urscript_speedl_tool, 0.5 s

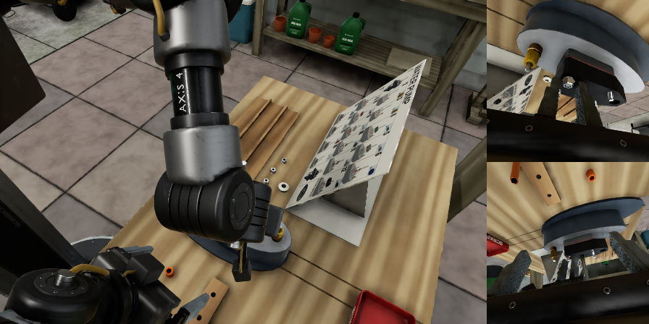R -85 477 157, 35 81 47, -80 0 60, 110. L 41 521 289, 13 88 45, -96 0 29, 22. Base. Camera 1468, 4 77 63, 100 -5 0

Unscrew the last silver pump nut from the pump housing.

speedl(in_tool([0.000, 0.000, 0.000, 0.00, 0.00, 0.00]), a=5) # right
rq_move(0) # right
speedl(in_tool([-0.001, -0.002, 0.001, 0.18, 0.00, 0.34]), a=5) # left
rq_move(204) # left
set_base([0.000, 0.000, 0.000])
